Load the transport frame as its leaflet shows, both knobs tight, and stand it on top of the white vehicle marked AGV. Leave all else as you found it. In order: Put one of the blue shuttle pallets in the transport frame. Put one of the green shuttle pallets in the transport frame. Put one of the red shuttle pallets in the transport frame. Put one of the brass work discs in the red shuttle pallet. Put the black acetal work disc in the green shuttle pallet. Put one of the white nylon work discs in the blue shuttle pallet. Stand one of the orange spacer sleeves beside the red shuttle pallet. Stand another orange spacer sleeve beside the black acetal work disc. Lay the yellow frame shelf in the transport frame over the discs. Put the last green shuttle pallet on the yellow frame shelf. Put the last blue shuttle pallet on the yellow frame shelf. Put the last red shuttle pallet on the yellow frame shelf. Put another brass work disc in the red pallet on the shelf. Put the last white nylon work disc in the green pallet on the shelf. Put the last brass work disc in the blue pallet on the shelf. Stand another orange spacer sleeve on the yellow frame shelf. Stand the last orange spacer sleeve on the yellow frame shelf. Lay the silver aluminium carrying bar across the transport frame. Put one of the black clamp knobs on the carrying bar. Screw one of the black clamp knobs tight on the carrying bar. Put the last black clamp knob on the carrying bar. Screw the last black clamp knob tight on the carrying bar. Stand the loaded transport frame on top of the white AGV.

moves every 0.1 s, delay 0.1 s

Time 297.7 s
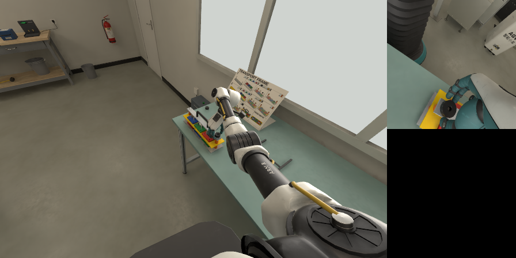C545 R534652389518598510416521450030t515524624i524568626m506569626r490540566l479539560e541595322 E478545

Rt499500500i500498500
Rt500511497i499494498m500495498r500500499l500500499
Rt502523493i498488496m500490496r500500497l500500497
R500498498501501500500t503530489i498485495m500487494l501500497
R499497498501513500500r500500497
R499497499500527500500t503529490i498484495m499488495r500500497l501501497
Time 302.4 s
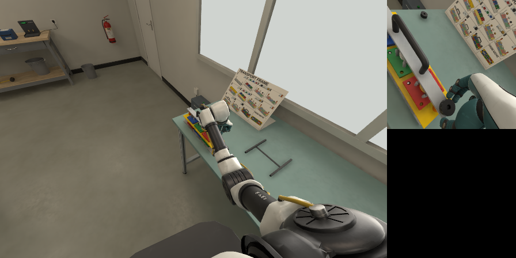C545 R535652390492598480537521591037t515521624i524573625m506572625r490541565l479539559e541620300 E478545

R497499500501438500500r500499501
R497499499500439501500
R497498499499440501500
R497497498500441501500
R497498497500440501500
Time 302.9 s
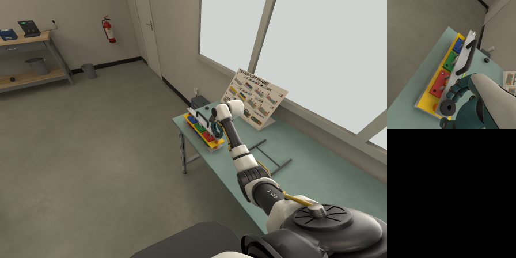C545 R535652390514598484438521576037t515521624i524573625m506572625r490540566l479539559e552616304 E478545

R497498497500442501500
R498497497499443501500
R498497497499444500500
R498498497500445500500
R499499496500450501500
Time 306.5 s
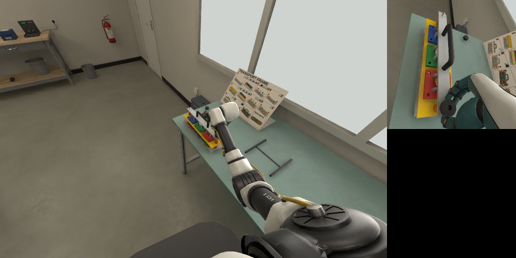C545 R535653390495598480520521596024t515527624i524566625m506565625r490543556l478542551e542620299 E478545

R501499496499563499500t502516495
R500499496499563499500t502517495
R500499496499563499500t502518495i498490497m500492497
R500499495499562499500t502520494i498489497
R499498495499561500500t502521494m500491497
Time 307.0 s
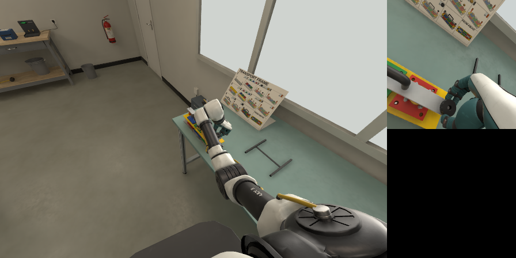C545 R535653389479598495595521525024t515527624i524566625m506565625r490543556l478542551e530613307 E478545

R499498496500561500500
R499498496500557500500
R498498496500549500500
R499498496499535500500
R499498497500518500500t501520494m500493497
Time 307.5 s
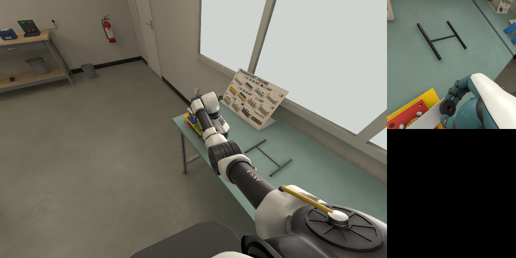C545 R535653389484598514575521437024t516526624i524566625m506564625r490543556l478542551e526597318 E478545

R500498497500507500500
Rt501519495i498491498m500494498
hold
Rt501516495i499493498m500495498
R499497498t500507498i500497499m500498499
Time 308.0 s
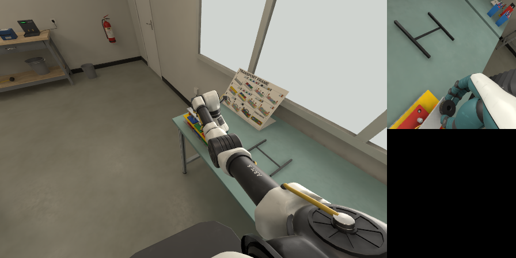C545 R535653389486598515567520429024t516526624i524565625m506564625r490543556l478542551e526596319 E478545

R499496498500497500500t500499500i500501500m500501500
R500495498500487500500t500498500i500503500m500503500
R500496499501473500500t500496500i500505500m500505500
R501497500501458501500t499496500i500506500m500506500r500499504l500499503
R501498501501448501500i500504500m500505500
R501498501500441500500t499499500r500498507l501498506
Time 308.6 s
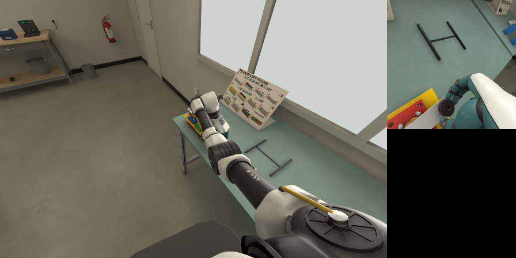C545 R535652389480598507591521464035t516521625i524572625m506570625r490542558l478541553e527606313 E478545

R500499501500439499500
R499499501501438500500t500501500r500500503l500500503
R499498501501437500500r500500502l500500502
R499498501500437500500r500500502l500500502
R498498500500438500500
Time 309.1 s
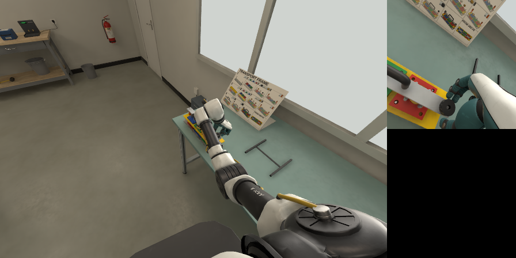C545 R535652389484598486574521563036t515521625i524572625m506572625r490541564l478540558e536619301 E478545

R498498500500438500500m500501501r500500502
R497498500501438501500
R497498500501439501500
R497498499500440501500
R497498498500441501500
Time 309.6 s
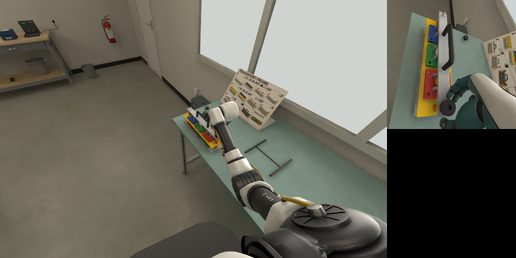C545 R535652390505598480478521595037t515521625i524572625m506573626r490541566l478539559e550619301 E478545

R497498498500441501500
R497498497500441501500
R497497497499442501500
R498497497499443500500
R498497497500444500500
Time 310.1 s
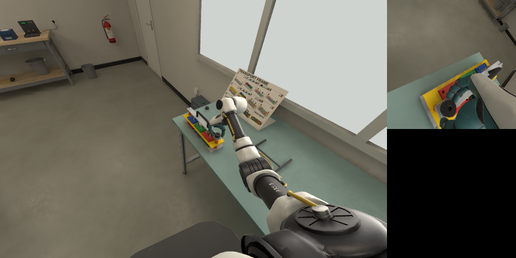C545 R534652390520598493407521530037t515521625i524572625m506573626r490541566l478539559e550608311 E478545

R499498496500446501500
R500499496500452501500
R499500497500460500500
R499499497500477500500
R499498497500491500500
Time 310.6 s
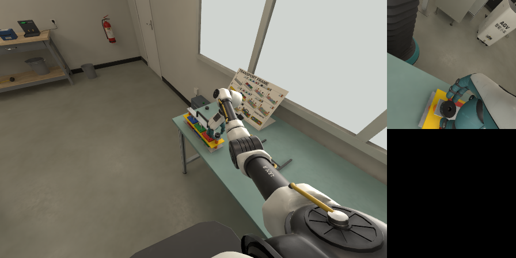C545 R534653389518598510415521452037t515521625i524572625m506573626r490541566l478539559e541596321 E478545

hold
hold
hold
Rt500506500i500496501m500494500
Ri500496501
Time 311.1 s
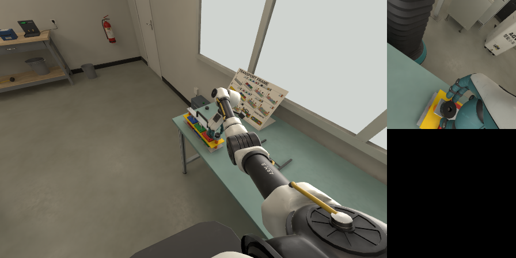C545 R534653389518598511416521450035t515522625i524572625m506572626r490541566l478539559e541596321 E478545

Ri500495500m500494500
Rt500502499i500498499m500499499
R499498498t500510497i499495498m500497498r500500499l501500499
Rt501517495i499493498m500493497r500500497l501500497
R499498499500508500500t501515497i499494499m500495498
R498498499500522500500t501517496i499493499m499493498r500500497
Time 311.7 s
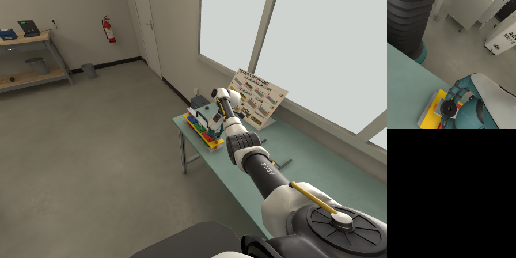C545 R534653389518598510416521450025t515526624i524565625m507566624r490541564l479540558e541596321 E478545

R499498499500536500500t502521494i499492498m499492497r500500497l500500498
R499498500501546500500t502522493i499491497m499491497l501500498
R500498501501553500500t503525492i499491497m500490496r500500497l501501498
R500498501500556500500t503526492i498489497m500488496r500500497l500501498
R500498501500556500500l500500498
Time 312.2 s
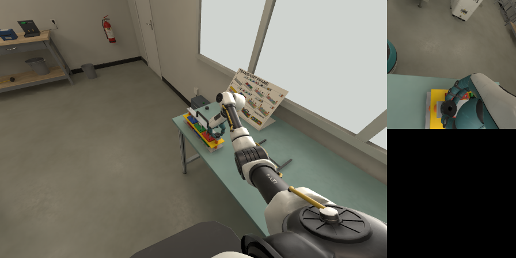C545 R534653390520598496404521519024t515527624i524565625m506566624r490540560l479540554e551610310 E478545

R501498500500557499500r500501497l500500498
R501498500500557499500t502522493i498489497m499489496l500501498
R502499499500558500500t502520494i499490497m499490496
R502499499500559500500t502517495i499491498m499491497r500501499
R502499498500560499500t502516495i499492498m500491497r500501499l500501499
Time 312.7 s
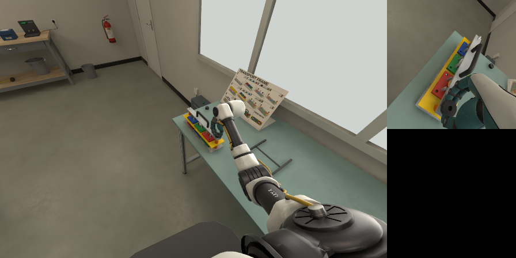C545 R535653390507598481465520591024t515527624i524565625m506567625r490541557l478541552e550619300 E478545

R502499498499561499500
R502499497499562499500t501515496r499501499
R502499496499562499500
R502499495499563499500t500517495
R501499495499563500500
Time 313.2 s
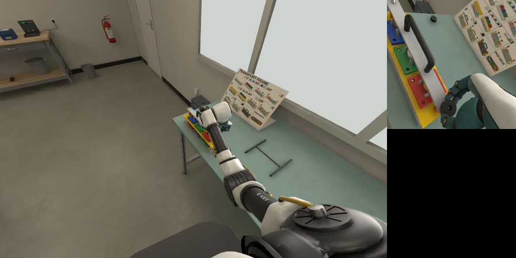C545 R535653390486598485564521574024t516527624i524566625m507566625r490543556l478542551e536619301 E478545

R500499495499562500500
R500499494499562500500
R499498494499562500500
R498498494499560500500
R498498495499554500500
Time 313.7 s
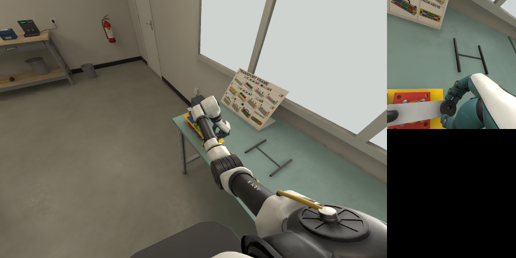C545 R535653389480598506595521477024t516527624i524566625m507566625r489543556l478542551e527606313 E478545

R498498495499546501500
R498498495499530501500
R499498496499514501500
hold
hold
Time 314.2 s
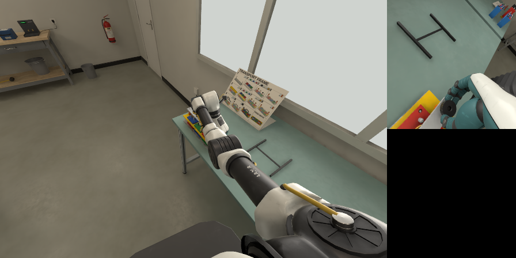C545 R535653389487598515568520429024t516526624i524565625m506566625r489543556l478542551e526596319 E478545

R498497496t500513497i499495498m500495498
R498496497499497501500t500504499i500498499m500498499
R499496497499485501500t500499500i500501500m500501500
R499496498500470501500t500497500i500503500m500503500
R500496498500455501500t499495500i500506500m500506500
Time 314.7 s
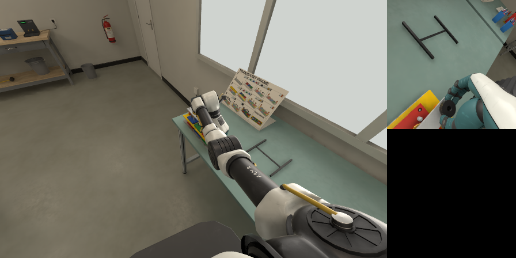C545 R535652389484598512580520444029t517523625i524567625m507567625r489543556l478542551e526600316 E478545

R500497500500446501500t498496499i499507500r501498503l500499501
R500499501500441500500t499498499i499505500r500498506l500498503
R500499502500439500500t499500500i500502500r500499505l501498506
R500499501500438500500r500500503l501499504
R499498501500438500500i500499500r500500502l501498503
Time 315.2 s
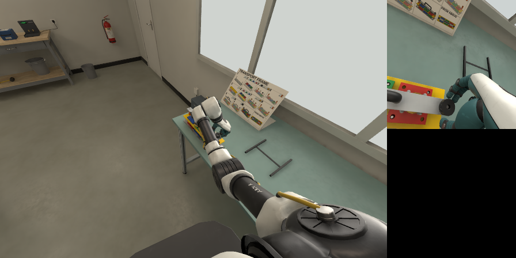C545 R535652389481598491589521539037t515520624i524573625m507572625r490541561l478540556e532615305 E478545

R498499500500438500500r500500502l501499503
R498498500501438500500r500500502
R498498500501437501500r500500502
R497498500500437501500r500500502l500500501
R497498499500438500500l500500501
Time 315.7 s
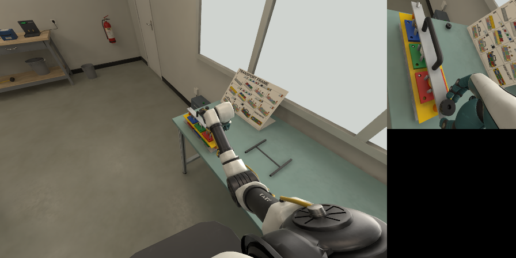C545 R535652390499598479506521598037t515521624i524572625m507572625r490541565l479539559e545620299 E478545

R497498499500439501500r500500501
R497498498500441501500
R497498498500440501500
R497498497499441501500
R498497497499443501500
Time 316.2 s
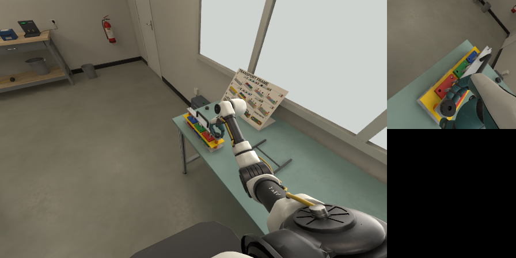C545 R534652390518598489418521553037t515521624i524572625m507572625r490541565l479539559e552613307 E478545

R498497497500443501500
R499498496500444500500
R499498496500448500500
R499499496500454500500
R499500497500464500500
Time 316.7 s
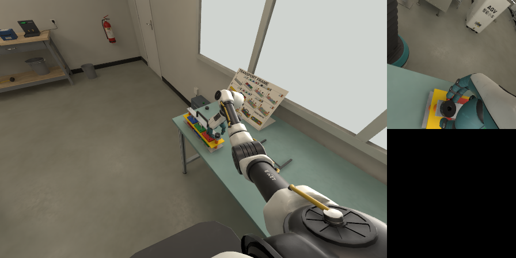C545 R534653389520598508408521466037t515521624i524572625m507572625r490541565l479539559e544599319 E478545

R499499497500480500500
R499498498500493500500
R500498498
hold
hold
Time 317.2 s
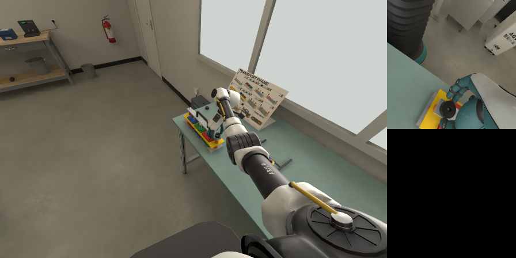C545 R534653389518598511416521450037t515521624i524572625m507572625r490541565l479539559e541595321 E478545

hold
Rt500505500i500496500m500496500
hold
Rt500505500i500496500m500496500
Rt500499500i500496500m500496500
Ri500496500m500496500
Rt500503499i500501500m499500500
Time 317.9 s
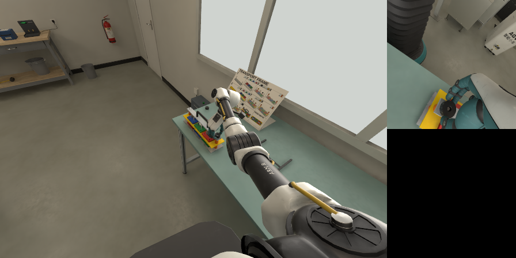C545 R534653389518598511416521450029t515523625i524567625m507567625r490541565l479539559e541595321 E478545

Rt501516496i499495498m499495497r500500499l500500499
Rt502528491i498489496m499490495r500500497l501500497
R500498498500504500500t503533488i498485495m500486494
R499497498500517500500m500487495r500500497
R499497499500532500500r500500497l501500497
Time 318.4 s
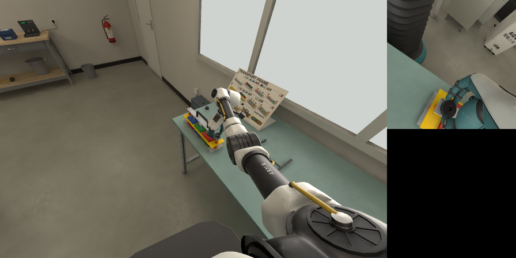C545 R534653389518598510414521453024t514527624i523566625m506565624r490541563l479539557e542597320 E478545

R499498500500544500500t505530489i498486496
R499498500501551500500t505527491i498488497m499489496r500500497
R500498500501554499500t505519495i499491498m500492498r500501497l500500498
R500498500500557500500t505521493i499490497m500491497
R501498500500558500500r500501497l500501498
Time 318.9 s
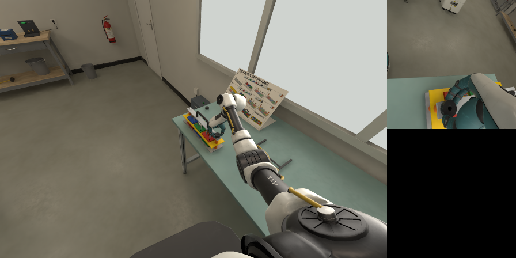C545 R534653390520598493408521532024t514527624i524566625m506566625r490541559l479539553e552611308 E478545

R501498499500557500500t505520494
R501498499500557499500i498490497r500501498l500501499
R501498498500559499500l500501499
R502498498500560499500
R502499497499561499500
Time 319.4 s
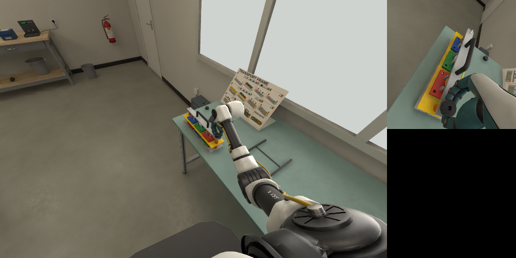C545 R535653389504598480478520596024t515528624i524567625m506566625r490542556l479540551e548620299 E478545

R502499497499562499500t504520494i498488497r499501500l500501500
R501499496499563499500
R501498496499563499500t503521493m499489496
R500499496499563499500
R500499495498563499500
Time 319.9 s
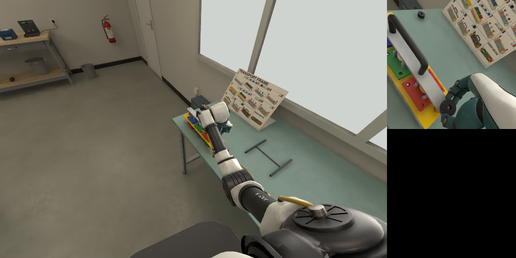C545 R535653389483598488574521563024t516528624i524568625m506565624r490543556l478541551e534618302 E478545

R500498495498563499500m500491497
R499498495499563500500
R499498495499562500500t501520493m500493497
R498498496499557500500t500513497i499491498m501496499r500501499
R499498496499548500500
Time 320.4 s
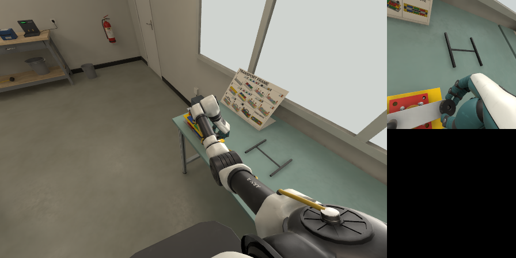C545 R535653389481598508591521463024t516527624i524567625m505564624r490543556l478542551e526603315 E478545

R499498496500535500500
R499498497500518500500t501515496
Rt502517495
Rt502518494m499495498
Rt502519494i498491497
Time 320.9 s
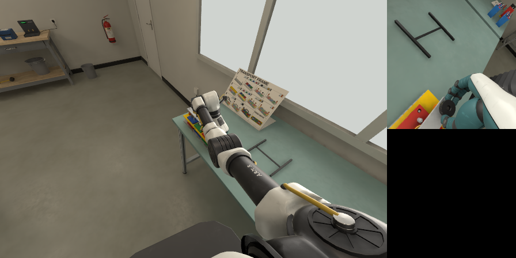C545 R535653389486598515568520429024t515526624i524566625m507564625r490544556l478542551e526596319 E478545

Rt502516496i498492498
R500497497t501507499i499497499m500498500
R500495497501498500500t500499500i500501500m501501500
R500495498501487500500t500497500i500503500m501504500
R500496499501474500500t499496500i500505500m501506500
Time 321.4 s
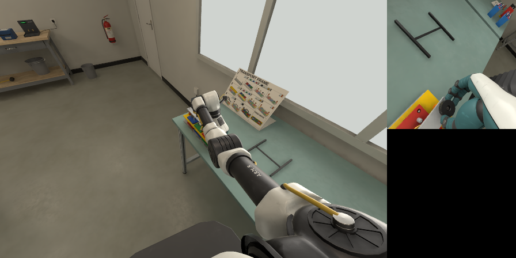C545 R535653388486598514569520431027t516524625i524567625m506564624r490544556l478542551e526598318 E478545

R501498500500459500500t499496500i500505500m500506501r500498504l500499503
R501498501500448500500m500505501r500499504
R500498501500441500500t500499500r500499504l501498506
R500499501500438500500r500497504
R499499501500437500500r500498504l500500503
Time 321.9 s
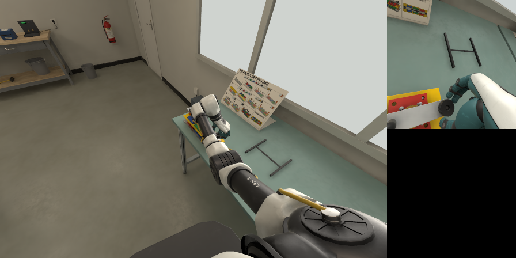C545 R535652389479598499598521504037t515521625i524573625m507572625r490542560l478540556e530612307 E478545

R499498501501438500500r500499504l500500502
R499498501501438500500r500501503l500500502
R498498500500437500500r500500502
R498498500500437500500r500500502
R497498500500438501500
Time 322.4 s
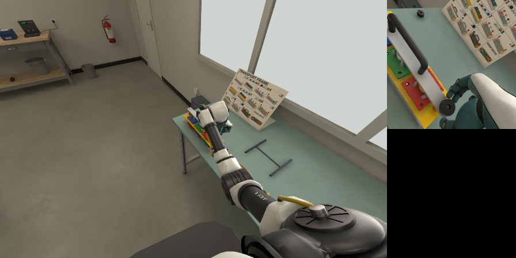C545 R535652389492598480541521589037t515521625i524573625m507572625r490540565l478539559e542620299 E478545

R497498499500438501500
R497498499500439501500
R497498499500441501500
R497498498500441501500
R497498497500441501500
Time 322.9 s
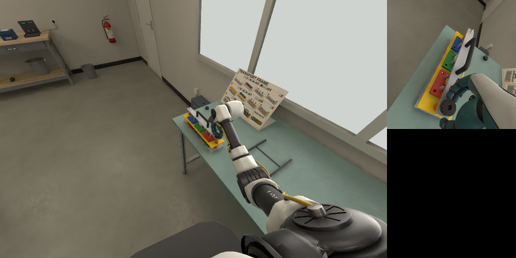C545 R535652390513598483442521578037t515521625i524573625m507572625r490540566l478539559e552616304 E478545

R497497497500442501500
R498497497499443501500
R499498496499445500500
R499498496500446500500
R499499497500453501500
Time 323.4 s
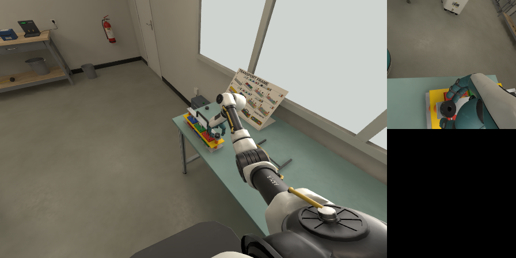C545 R534653389521598501403521492037t515521625i524573625m507572625r490540566l478539559e546603316 E478545

R499499497500461501500
R500499497500476500500
hold
hold
hold
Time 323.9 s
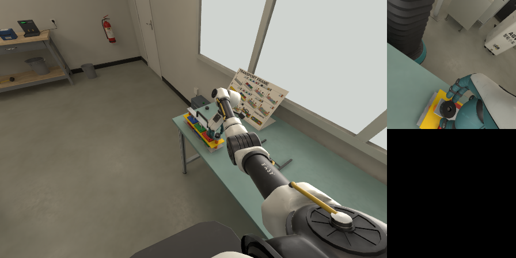C545 R534653389518598511416521450037t515521625i524573625m507572625r490540566l478539559e541596321 E478545

R499498498
Rt500506500i500496500m500495500
hold
Ri500496500m500495500
Rt500499500i500496500m500495500
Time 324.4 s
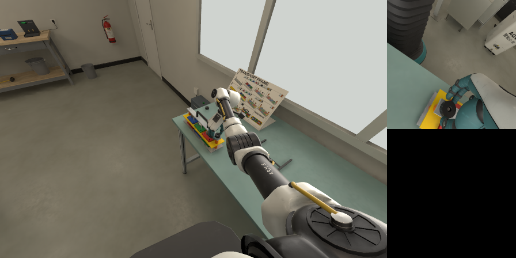C545 R534653389518598511416521450030t515523625i524569625m507568625r490540566l478539559e541596321 E478545

Ri500496500
Rt500502499i500498500m500499499
Rt501513497i499498499m499497498r500500499l501500499
Rt501519496i499496499m499495498r500500497l501500497
R500498498500502500500t501517496m500494498
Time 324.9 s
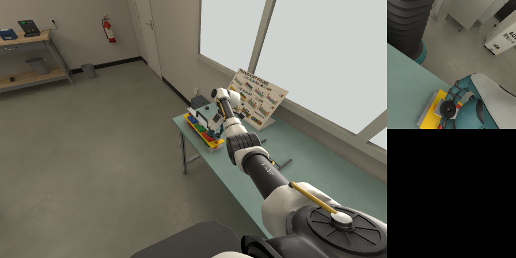C545 R534653389518598511416521450027t515524624i523566625m506565625r490540566l479539559e541596321 E478545

R499498498500514500500t502519495i499494498m500492497r500500497
R498498499500529500500t502520494i499492497m500490496r500500497l501500498
R499498499500542500500t503522493i499491497m499489496l501501498
R499498500500550500500t503526491i499490497m499488495r500500497l500500498
R500498500500555500500t504528491i498488497m499487495r500500497l500500498
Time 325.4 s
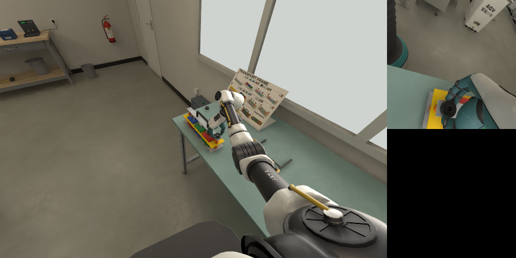C545 R534653389521598500402521500024t514526624i524565624m506565625r490540561l479540554e548605314 E478545

R500498500501557500500l500500498
R500498499501558499500r500501497l500501498
R501498499500557499500t504525491i499489496m500488495
R501499499500557500500t503521494i499490497m501489496l500501499
R502499499500558500500t503519494i499491497m501490496r500501499l500501499
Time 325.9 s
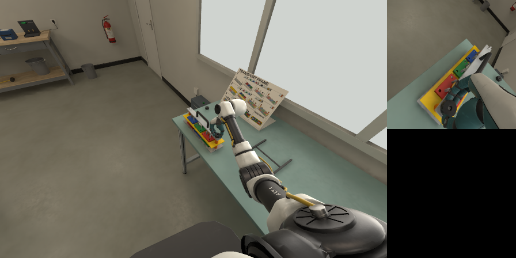C545 R535653389513598483439521576024t514527624i523566625m505565625r490541557l478541552e552615304 E478545

R502498498500559499500t503517495
R502498497500561499500i499492498r500501499
R501499497500563499500t502517495i499491497m499489496r499501499
R501499496500564499500t502518495i499490497
R501498496499563499500t501520494i498489497m499488496r499501499
